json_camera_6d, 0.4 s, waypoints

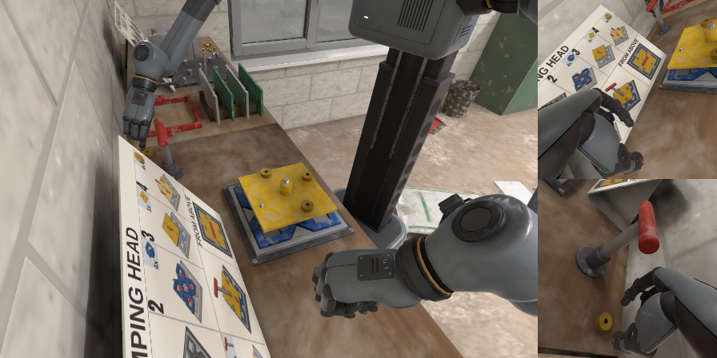R -361 -114 844, -30 72 62, 2 66 -75, 24, tips 17 19 123, 26 74 125, 6 44 75, -13 40 66. L 106 175 424, -2 75 66, 97 17 -16, 24, tips 17 -19 124, 26 -74 125, 6 -44 75, -13 -41 66. Camera 1324, 2 -75 -66
{"right": {"position": [-0.361, -0.114, 0.844], "rotation": [0.954, 0.211, 0.211, 0.020, 0.659, -0.752], "gripper": 0.024, "thumb": [0.017, 0.019, 0.123], "index": [0.026, 0.074, 0.125], "middle": [0.006, 0.044, 0.075], "ring": [-0.013, 0.040, 0.066]}, "left": {"position": [0.106, 0.175, 0.424], "rotation": [0.235, -0.641, 0.731, 0.972, 0.172, -0.162], "gripper": 0.024, "thumb": [0.017, -0.019, 0.124], "index": [0.026, -0.074, 0.125], "middle": [0.006, -0.044, 0.075], "ring": [-0.013, -0.041, 0.066]}}

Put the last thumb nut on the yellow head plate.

{"right": {"position": [-0.364, -0.084, 0.872], "rotation": [0.955, 0.202, 0.217, 0.030, 0.663, -0.748], "gripper": 0.024, "thumb": [0.017, 0.018, 0.124], "index": [0.026, 0.074, 0.125], "middle": [0.006, 0.044, 0.074], "ring": [-0.013, 0.040, 0.067]}, "left": {"position": [0.106, 0.175, 0.424], "rotation": [0.235, -0.641, 0.731, 0.972, 0.172, -0.162], "gripper": 0.024, "thumb": [0.017, -0.019, 0.124], "index": [0.026, -0.074, 0.125], "middle": [0.006, -0.044, 0.075], "ring": [-0.013, -0.041, 0.066]}}
